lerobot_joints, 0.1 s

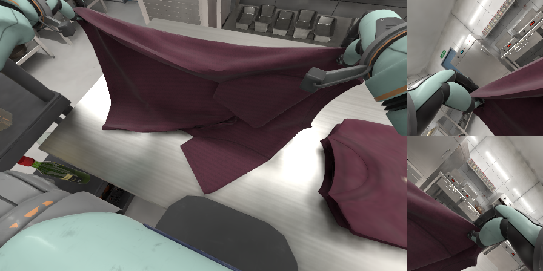R joints 90 52 -51 138 91 -143 142, 480 -87 243, 47 0 -88, 88 0 47, 0, tips 13 37 102, 17 49 105, 5 48 105. L joints -10 77 43 124 61 -70 67, 481 505 242, 54 18 -82, -77 -28 -57, 0, tips 16 -35 103, 19 -47 105, 8 -45 105. Torso joints 180. Base. Head 22 52. Camera 164 30 456, 39 23 -89, 37 -93 -8
{"right_j1.pos": 89.8, "right_j2.pos": 51.7, "right_j3.pos": -51.5, "right_j4.pos": 138.2, "right_j5.pos": 91.1, "right_j6.pos": -142.7, "right_j7.pos": 141.6, "right_grip.pos": 0, "right_thumb_x.pos": 13.4, "right_thumb_y.pos": 37.2, "right_thumb_z.pos": 102.1, "right_index_x.pos": 16.8, "right_index_y.pos": 48.6, "right_index_z.pos": 104.9, "right_middle_x.pos": 5.1, "right_middle_y.pos": 48.2, "right_middle_z.pos": 104.6, "left_j1.pos": -10.2, "left_j2.pos": 76.9, "left_j3.pos": 42.5, "left_j4.pos": 123.9, "left_j5.pos": 61.3, "left_j6.pos": -69.8, "left_j7.pos": 67.2, "left_grip.pos": 0, "left_thumb_x.pos": 15.7, "left_thumb_y.pos": -34.5, "left_thumb_z.pos": 102.7, "left_index_x.pos": 18.9, "left_index_y.pos": -47.2, "left_index_z.pos": 104.7, "left_middle_x.pos": 7.5, "left_middle_y.pos": -45.5, "left_middle_z.pos": 104.7, "t1.pos": 179.7, "forward.pos": 0.0, "left.pos": 0.0, "turn_left.pos": 0.0, "pan.pos": 22.0, "tilt.pos": 52.1}

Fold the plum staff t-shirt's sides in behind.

{"right_j1.pos": 89.6, "right_j2.pos": 51.6, "right_j3.pos": -51.4, "right_j4.pos": 138.1, "right_j5.pos": 90.9, "right_j6.pos": -142.5, "right_j7.pos": 141.3, "right_grip.pos": 0, "right_thumb_x.pos": 17.3, "right_thumb_y.pos": 63.4, "right_thumb_z.pos": 86.4, "right_index_x.pos": 16.6, "right_index_y.pos": 26.8, "right_index_z.pos": 93.6, "right_middle_x.pos": 4.4, "right_middle_y.pos": 37.3, "right_middle_z.pos": 99.0, "left_j1.pos": -10.1, "left_j2.pos": 77.0, "left_j3.pos": 42.3, "left_j4.pos": 123.8, "left_j5.pos": 61.2, "left_j6.pos": -69.7, "left_j7.pos": 67.2, "left_grip.pos": 1, "left_thumb_x.pos": 17.7, "left_thumb_y.pos": -62.8, "left_thumb_z.pos": 86.4, "left_index_x.pos": 15.8, "left_index_y.pos": -26.4, "left_index_z.pos": 93.4, "left_middle_x.pos": 4.3, "left_middle_y.pos": -34.8, "left_middle_z.pos": 99.0, "t1.pos": 179.6, "forward.pos": -0.1, "left.pos": 0.0, "turn_left.pos": 0.0, "pan.pos": 22.0, "tilt.pos": 52.1}
